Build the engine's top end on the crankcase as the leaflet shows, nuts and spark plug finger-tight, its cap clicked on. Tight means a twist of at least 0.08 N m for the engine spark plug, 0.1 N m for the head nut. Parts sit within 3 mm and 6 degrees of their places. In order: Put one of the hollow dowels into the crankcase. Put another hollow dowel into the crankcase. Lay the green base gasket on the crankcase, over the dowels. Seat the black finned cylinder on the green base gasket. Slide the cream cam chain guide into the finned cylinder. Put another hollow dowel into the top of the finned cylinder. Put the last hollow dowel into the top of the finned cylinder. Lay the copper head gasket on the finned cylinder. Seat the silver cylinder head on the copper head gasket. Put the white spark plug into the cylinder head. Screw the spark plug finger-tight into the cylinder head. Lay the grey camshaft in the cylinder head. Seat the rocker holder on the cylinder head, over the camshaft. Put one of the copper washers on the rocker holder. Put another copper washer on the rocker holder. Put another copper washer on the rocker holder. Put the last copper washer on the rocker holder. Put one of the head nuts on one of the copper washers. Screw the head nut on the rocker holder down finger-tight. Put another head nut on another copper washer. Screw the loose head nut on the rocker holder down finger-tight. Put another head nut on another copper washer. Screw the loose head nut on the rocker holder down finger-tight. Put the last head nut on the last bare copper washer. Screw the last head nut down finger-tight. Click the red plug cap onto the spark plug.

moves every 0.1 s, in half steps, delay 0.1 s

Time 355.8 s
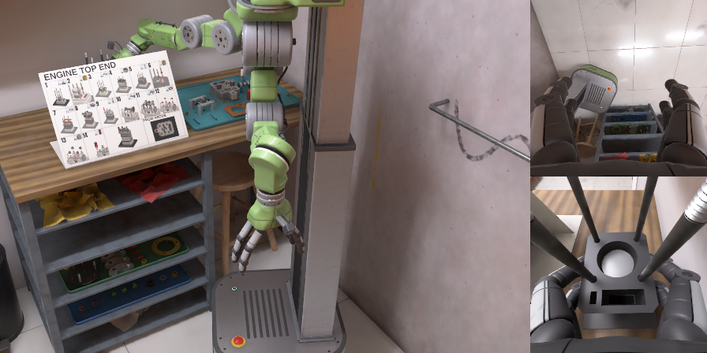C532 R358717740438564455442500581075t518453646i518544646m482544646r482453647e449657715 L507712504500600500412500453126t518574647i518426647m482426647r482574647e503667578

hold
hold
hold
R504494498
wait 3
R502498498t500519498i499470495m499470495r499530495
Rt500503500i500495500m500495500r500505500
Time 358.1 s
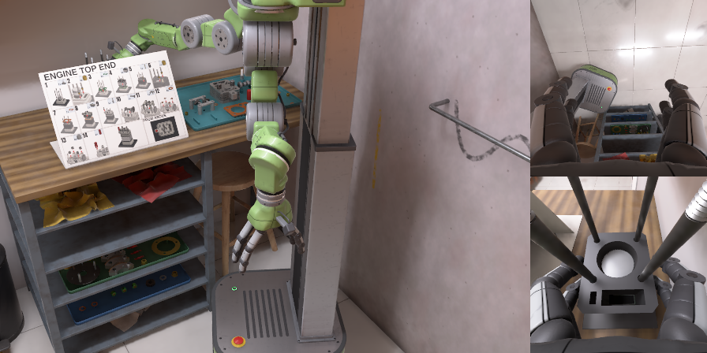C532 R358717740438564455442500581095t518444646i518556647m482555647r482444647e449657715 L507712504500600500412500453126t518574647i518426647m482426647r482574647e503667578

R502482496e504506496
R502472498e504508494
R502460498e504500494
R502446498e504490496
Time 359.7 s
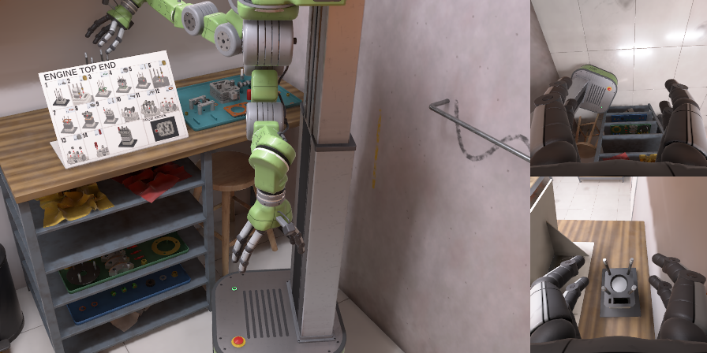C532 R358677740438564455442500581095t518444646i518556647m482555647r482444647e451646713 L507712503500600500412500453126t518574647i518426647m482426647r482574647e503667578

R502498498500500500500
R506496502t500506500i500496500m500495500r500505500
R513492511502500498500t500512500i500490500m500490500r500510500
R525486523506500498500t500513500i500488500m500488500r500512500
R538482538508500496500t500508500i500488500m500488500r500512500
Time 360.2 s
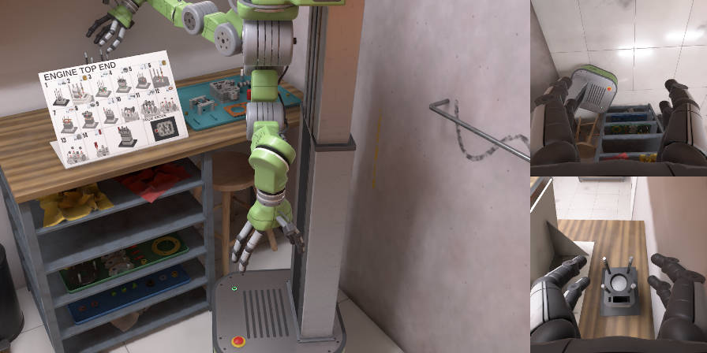C532 R359677741438565455442500581087t518450646i518552647m482551647r482448647e451645714 L507712503500600500412500453126t518574647i518426647m482426647r482574647e503667578

R552480551510500495500t500504500i500488500m500488500r500512500
R567478561512500493500t500502500i500488500m500488500r500512500
R581480568516498491500t500504500i500488500m500488500r500512500
R591488571517498487500t500508500i500488500m500488500r500512500
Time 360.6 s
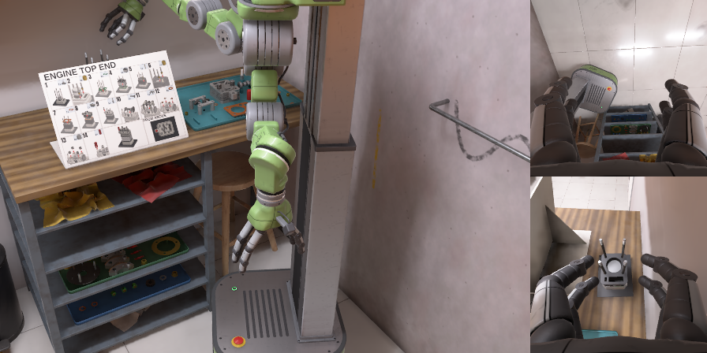C532 R369674752440570460442496581064t518458646i518538647m482537647r482462647e455642717 L507712504500600500412500453126t518574647i518426647m482426647r482574647e503667578

R597498571517498485500t500512500i500488500m500488500r500512500
R599510569515498483500t500512500i500488500m500488500r500512500
R599524565513498481500t500512500i500495500m500495500r500505500
R599536561513498479500t500512500i500495500m500495500r500505500
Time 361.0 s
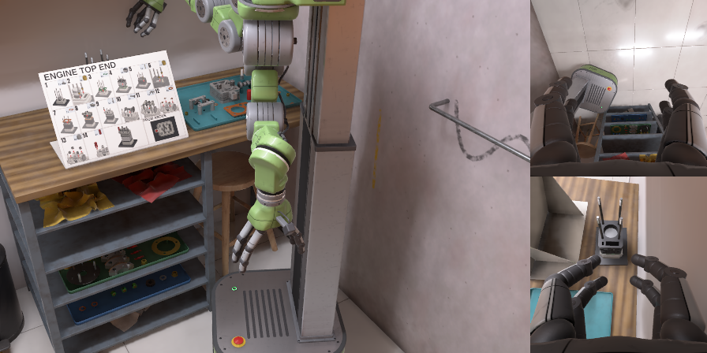C532 R389674767448579468440493580038t518470647i518524647m482523647r482476647e461638722 L507712504500600500412500453126t518574647i518426647m482426647r482574647e503667578

R599542557511498479500t500505499i500491498m500492498r500508498
R599548553509498478500t500501500i500498500m500499500r500501500
R597548553509498478500t500503500i500499500m500499500r500501500e523516523
R600548551509500480500t500511497i500488495m500488495r500512495e525522523 Le500502500
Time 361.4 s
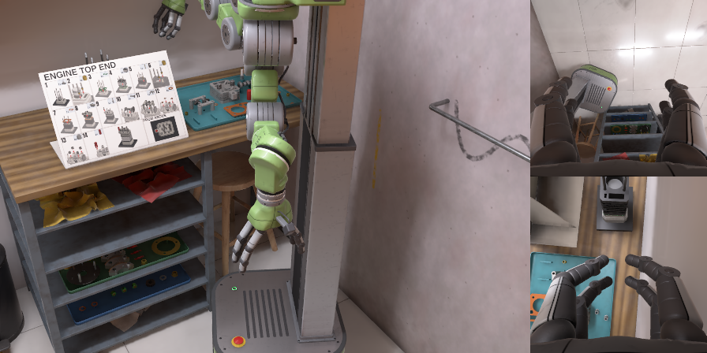C532 R410683780461588474438496578022t518479646i518516646m482516646r482483646e467638727 L507712504500600500412500453126t518574647i518426647m482426647r482574647e503667578

R600546551509500480500t500500501i500501500m500501500r500500501e527520521 Le500498500
R602542551509500482500t500500501i500502501m500502501r500498501
R604538551509502482500
R606534549509504482500r500497501
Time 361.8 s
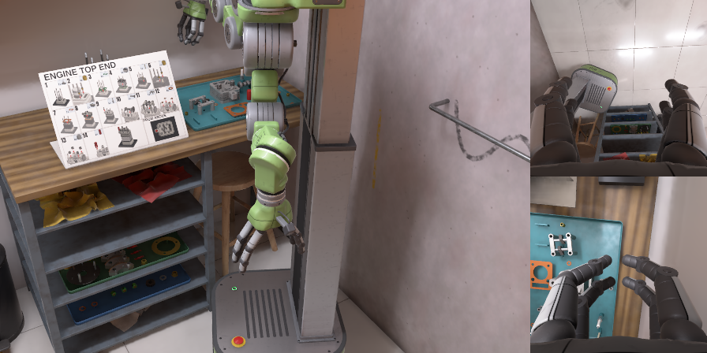C532 R431693792473594479437500578017t518482646i518515645m482515645r482485646e472642732 L507712504500600500412500453126t518574647i518426647m482426647r482574647e503667578

R608530549509504484500
R610524548509504484500
R610520548511504485500
R612514548513506487500
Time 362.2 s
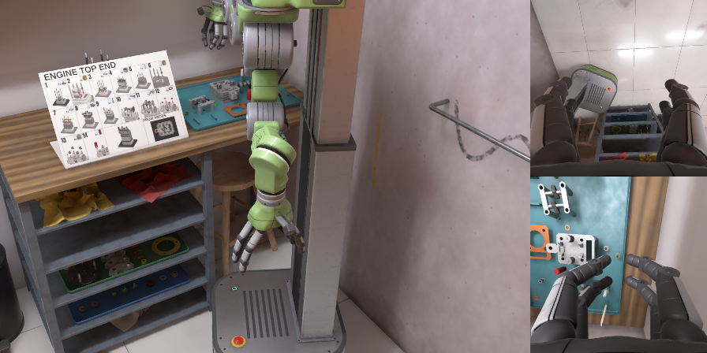C532 R454700803484597484440503580019t518482647i518518647m482517647r482482647e480644737 L507712504500600500412500453126t518574647i518426647m482426647r482574647e503667578

R612510544513506487500
R614508542513506487500
R608506539513506487500
R598506535511506489500
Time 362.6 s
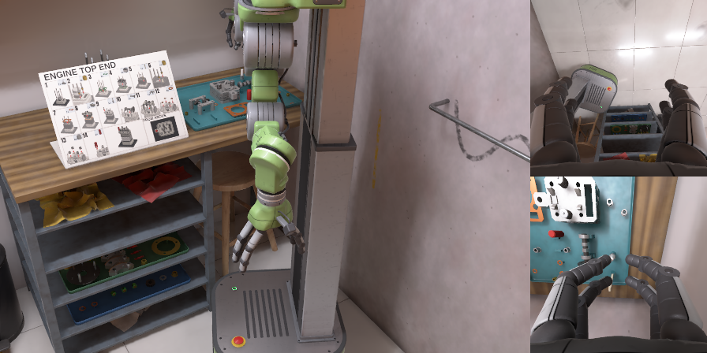C532 R478703813492599492443502582019t518482647i518518647m482518647r482482647e488645741 L507712504500600500412500453126t518574647i518426647m482426647r482574647e503667578

R581510526510506491500
R555520519508504492500
R532528510506502494500
R514532505
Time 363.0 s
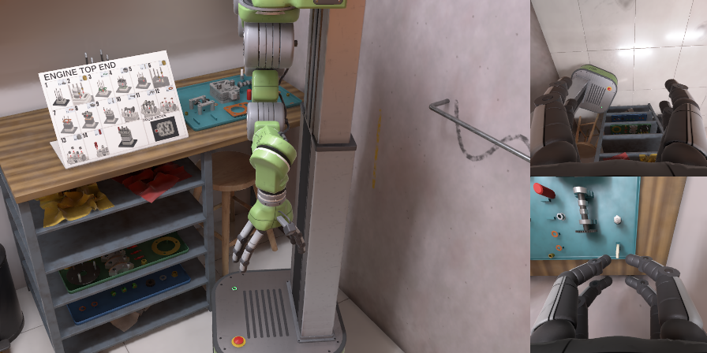C532 R496706819499600498446501584019t518482647i518518647m482518647r482482647e495646743 L507712504500600500412500453126t518574647i518426647m482426647r482574647e503667578

R502530500
R498522498
R498512498
hold
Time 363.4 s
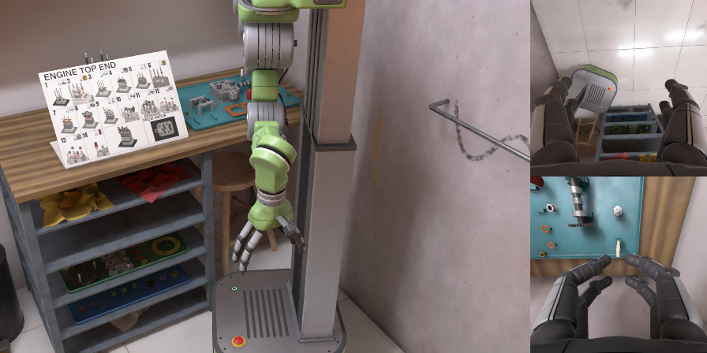C532 R498712820500600499446501584019t518482647i518518647m482518647r482482647e495648743 L507712504500600500412500453126t518574647i518426647m482426647r482574647e503667578

hold
hold
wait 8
R498500498
hold
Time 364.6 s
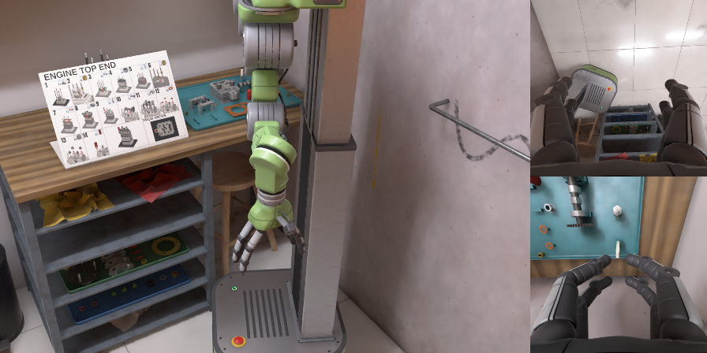C532 R498713820500600500446500584019t518482647i518518647m482518647r482482647e495649743 L507712504500600500412500453126t518574647i518426647m482426647r482574647e503667578

R498500498
R498498498
hold
Re500488498
R500506498
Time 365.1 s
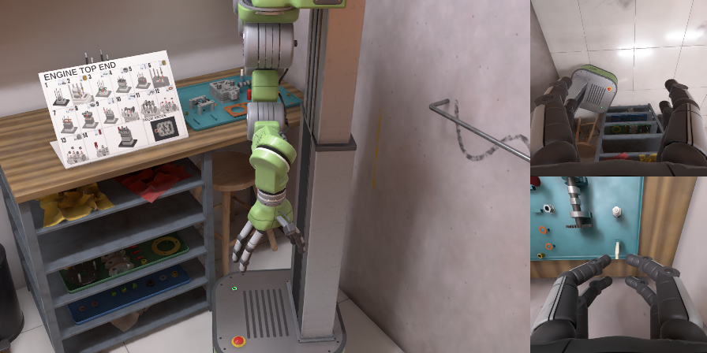C532 R497713820500600500446500584019t518482647i518518647m482518647r482482647e495649743 L507712504500600500411500453126t518574647i518426647m482426647r482574647e503667578

R502516498502500500500
R502524496
R502522496
R500518498
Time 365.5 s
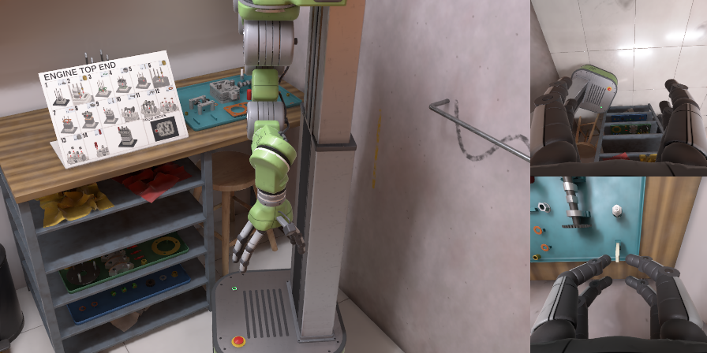C532 R497717820500600500446500584019t518482647i518518647m482518647r482482647e495648743 L507712503500600500411500453126t518574647i518426647m482426647r482574647e503667578

R500510498
R500504498
hold
hold
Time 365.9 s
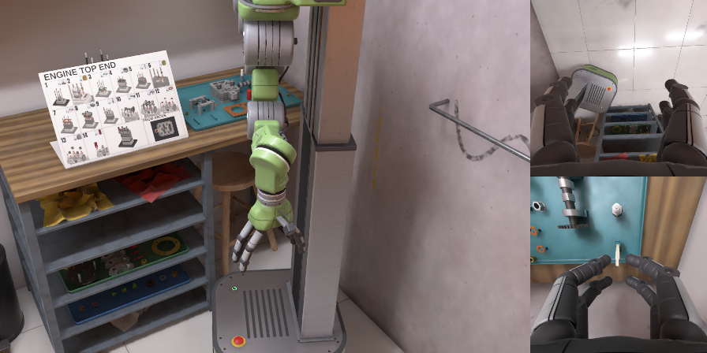C532 R498720820500600500446500584019t518482647i518518647m482518647r482482647e495649743 L507712504500600500411500453126t518574647i518426647m482426647r482574647e503667578

Rt500502500i500498500m500499500r500502500
Rt500506500i500495500m500495500r500505500
Rr500505500
Rt500506500i500495500m500495500r500506500
Rt500506500i500495500m500495500r500506500
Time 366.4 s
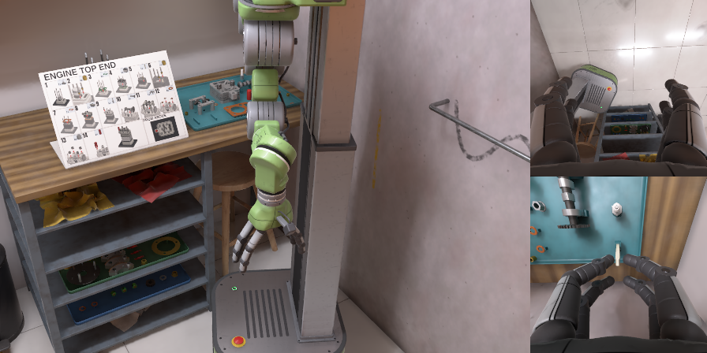C532 R498720820500600500446500584010t518488647i518514647m482514647r482486647e495649743 L507712504500600500412500453126t518574647i518426647m482426647r482574647e503667578

Rt500506500i500495500m500495500r500506500
Rt500506500i500495500m500495500r500506500
Rt500500499i500499500m500495500r500506500
Rt500502499i500497499m500497500r500502500
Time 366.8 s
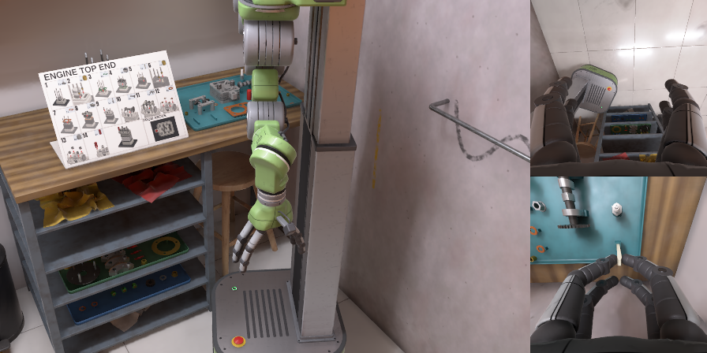C532 R498719820500600500446500584003t518493648i518511648m482508647r482493647e495649743 L507712504500600500412500453126t518574647i518426647m482426647r482574647e503667578

Rt500506497i500491496m500494497r500506497
Rt500512495i500485493m500489493r500512493
Rt500514494i500481491m500484492r500516491
hold
Rm500486493
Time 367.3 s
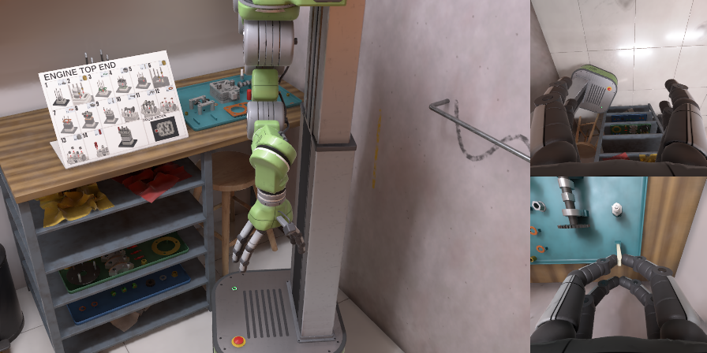C532 R498720820500600500446500584001t518494647i518510647m482506645r482495646e495649743 L507712504500600500411500453126t518574647i518426647m482426647r482574647e503667578

Rt500512494
hold
R498492498
R498482498
R500470498
R500460496
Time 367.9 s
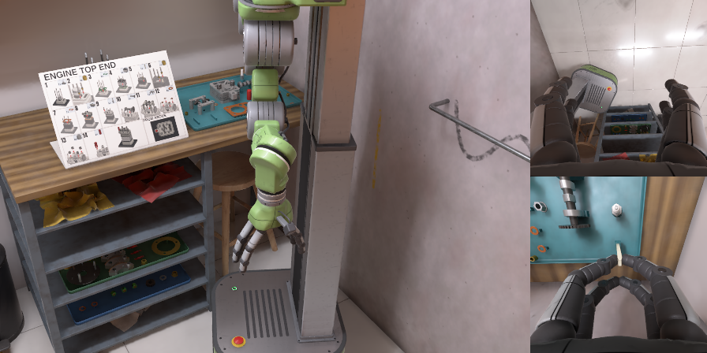C532 R497718820500600500446500584000t518494647i518510647m482506646r482495646e495649742 L507712504500600500412500453126t518574647i518426647m482426647r482574647e503667578

R486456495
R464456494
R436464489498500502500
R413474482496500502500
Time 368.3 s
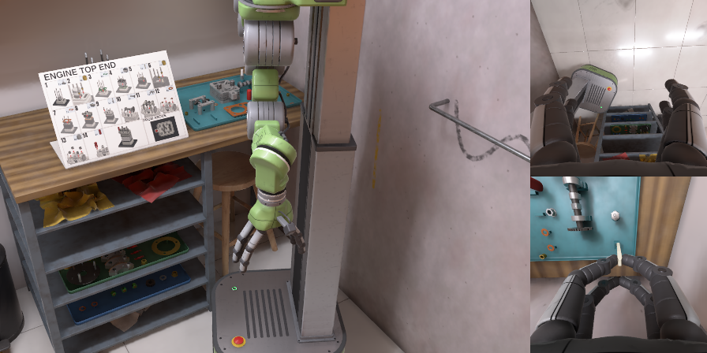C532 R494710819500600501446499584000t518494647i518510647m482506646r482495646e494647742 L507712504500600500412500453126t518574647i518426647m482426647r482574647e503667578

R395482475e450496489
R385486470496500500500e445500487
R382484464496500500500e445500487
R384486460
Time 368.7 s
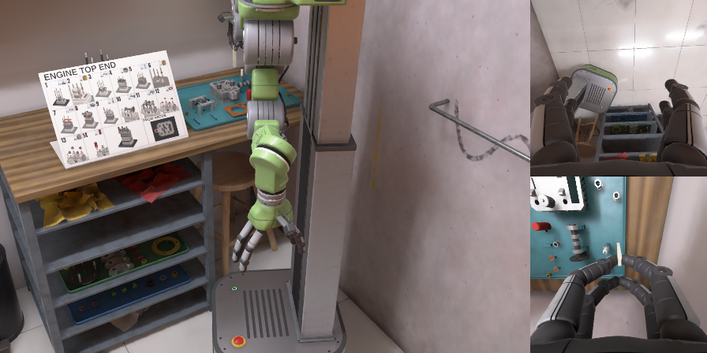C532 R473705815500600499446501584000t518494647i518510647m482506646r482495646e484646739 L507712504500600500412500453126t518574647i518426647m482426647r482574647e503666578

R384484454498498502500
R388484448496498500500
R391482444
R393482441
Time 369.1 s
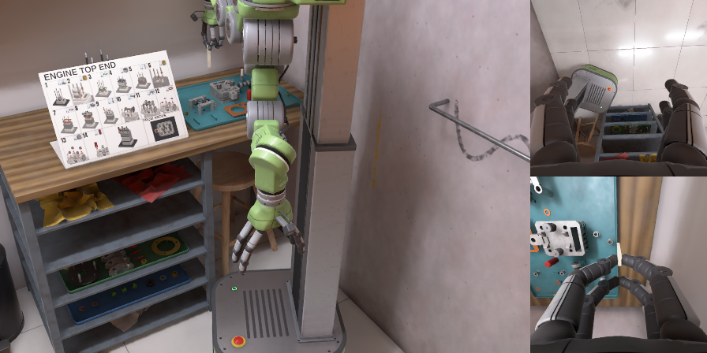C532 R448702806500600497446503584000t518494647i518510647m482506646r482495646e472645734 L507712504500600500412500453126t518574647i518426647m482426647r482574647e503666578

R397480435498498500500
R401478431
R404476425500498500500e458496464
R406474421e458500462
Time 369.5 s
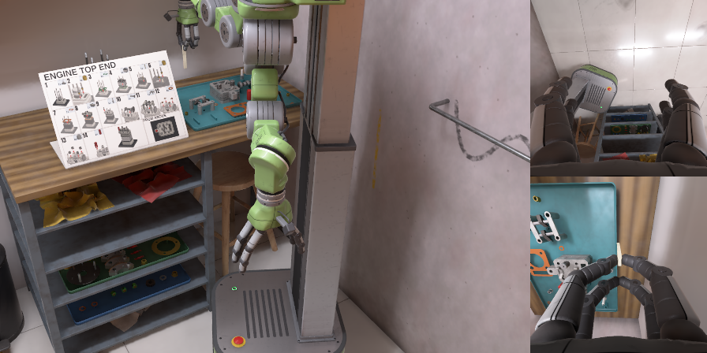C532 R426699792501600496445504584000t518494647i518510647m482506646r482495646e462643727 L507712504500600500412500453126t518574647i518426647m482426647r482574647e503666578

R410474417500498500500e462492458 Le500502500
R414472416502498500500
R418470412502496502500
R423470408502496502500
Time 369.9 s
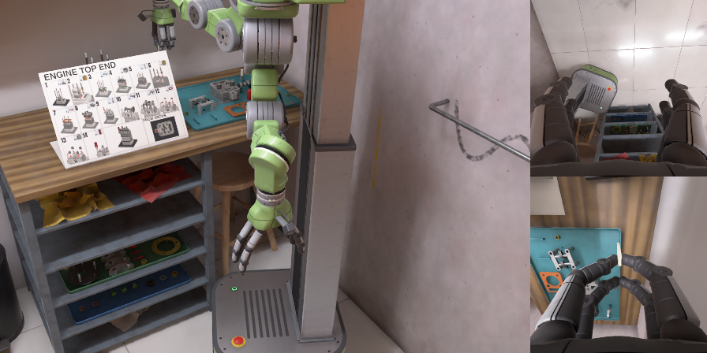C532 R406693775502600498444503583000t518494647i518510647m482506646r482495646e454642718 L507712504500600500411500453126t518574647i518426647m482426647r482574647e503666578

R430470412
R436474419502498502500
R443480433
R449490445
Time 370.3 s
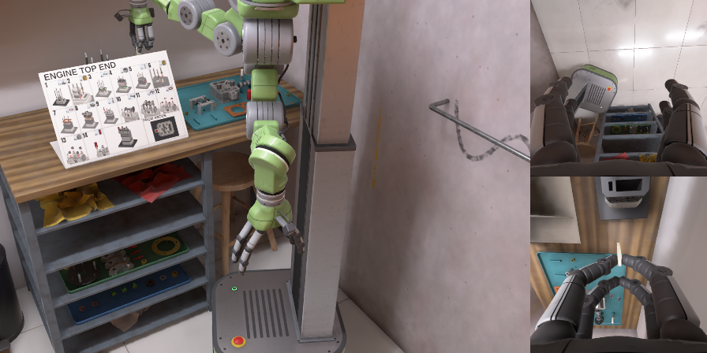C532 R390688757501600500442500582000t518494647i518510647m482506646r482495646e448639708 L507712503500600500411500453126t518574647i518426647m482426647r482574647e503667578

R454494458
R456498466
R459498470e472498493
R463498470
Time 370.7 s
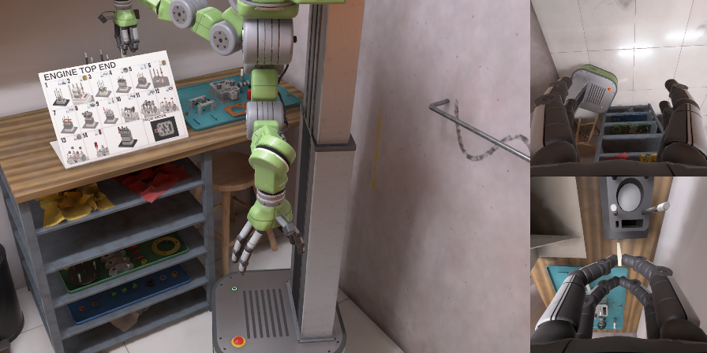C532 R379686748500600500442500581000t518494647i518510647m482506646r482495646e442637705 L507712503500600500411500453126t518574647i518426647m482426647r482574647e503667578

R469496474
R477496481
R489498487
R498498494
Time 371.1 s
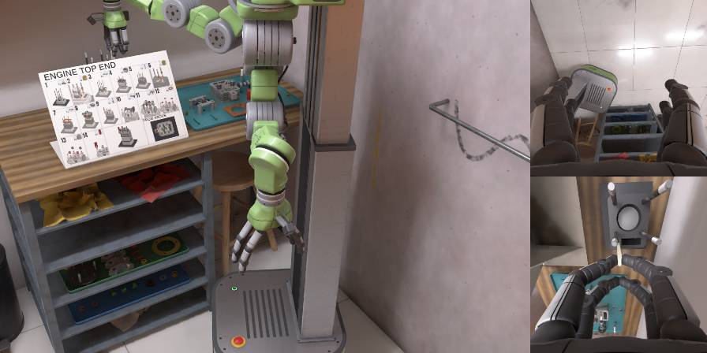C532 R372686743501600500442500581000t518494647i518510647m482506646r482495646e437636703 L507712503500600500412500453126t518574647i518426647m482426647r482574647e503667578

hold
hold
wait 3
R504498500
hold
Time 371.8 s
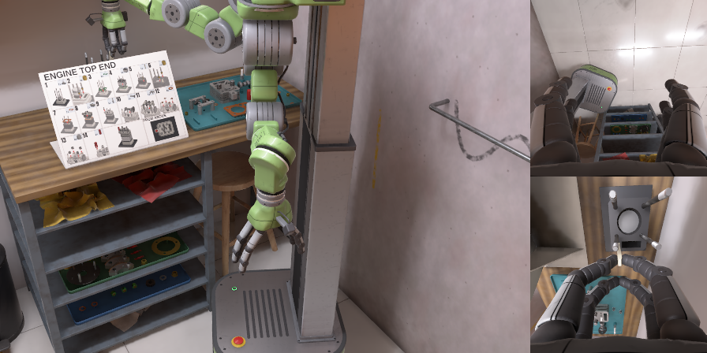C532 R372686742500600500442500581000t518494647i518510647m482506646r482495646e437636703 L507712503500600500412500453126t518574647i518426647m482426647r482574647e503667578

hold
hold
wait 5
R504502496504500502500
R506504494506500502500
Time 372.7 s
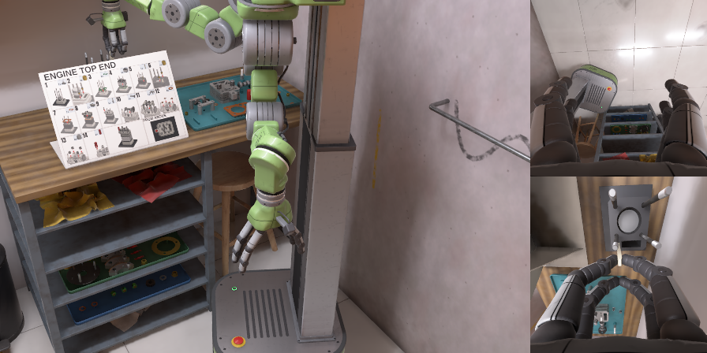C532 R372686742500600500442500581000t518494647i518510647m482506646r482495646e437636703 L507712503500600500411500453126t518574647i518426647m482426647r482574647e503667578

R506506494
R504504494502500500500
R504506496
R502508498
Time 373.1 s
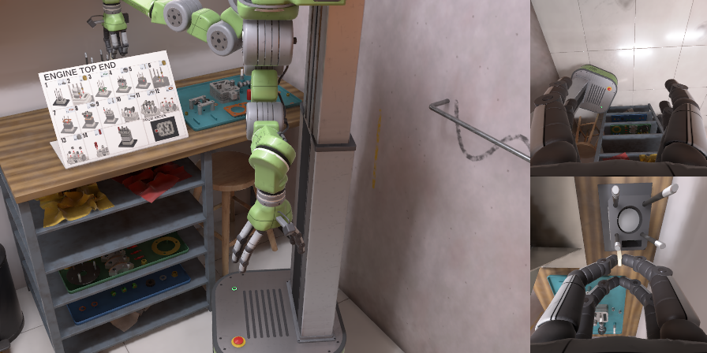C532 R373688741499600503442497581000t518494647i518510647m482506646r482495646e439638701 L507712503500600500412500453126t518574647i518426647m482426647r482574647e503667578

R502508500
R502508500
R502508498
R504508498
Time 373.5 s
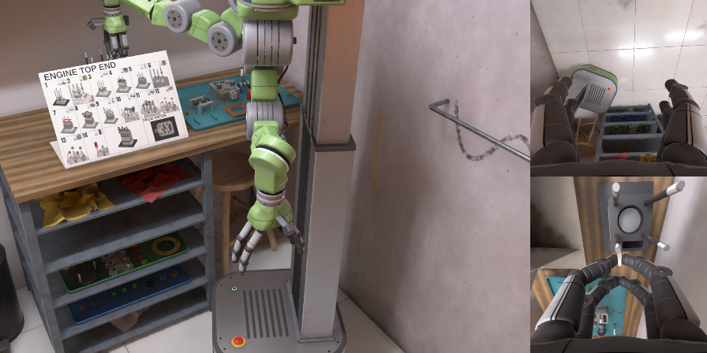C532 R373690742499600503442497581000t518494647i518510647m482506646r482495646e439640701 L507712503500600500411500453126t518574647i518426647m482426647r482574647e503667578

hold
R502500498
hold
hold
Rt500511495i500481491
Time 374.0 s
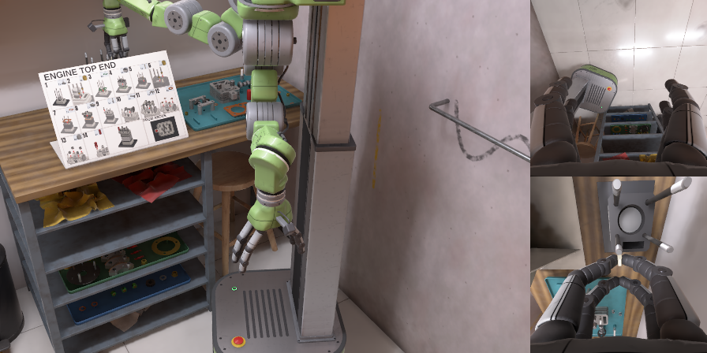C532 R373691741499600503442497581000t518494647i518510647m482506646r482495646e439640701 L507712503500600500412500453126t518574647i518426647m482426647r482574647e503667578

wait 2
R502510500
R502526500
R504540498
R504546498
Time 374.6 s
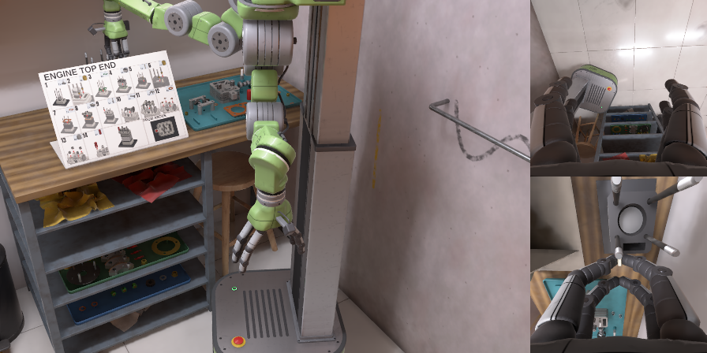C532 R373695741499600503442497581000t518494647i518510647m482506646r482495646e439642701 L507712503500600500412500453126t518574647i518426647m482426647r482574647e503667578

R502544498
R502534500502500502500
R502524498
R502514498
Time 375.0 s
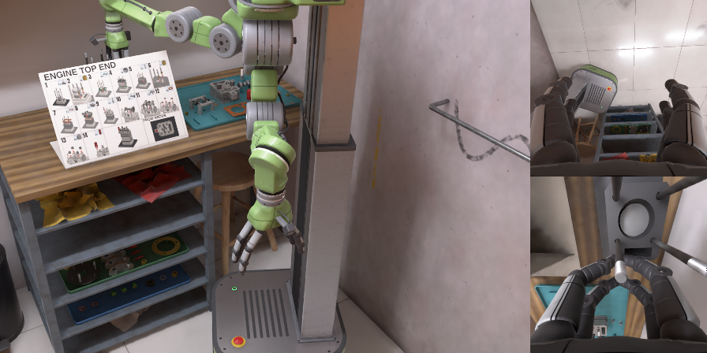C532 R373704742499600503442497581000t518494647i518510647m482506646r482495646e440647701 L507712503500600500411500453126t518574647i518426647m482426647r482574647e503667578

R502510498
R502510498
hold
hold
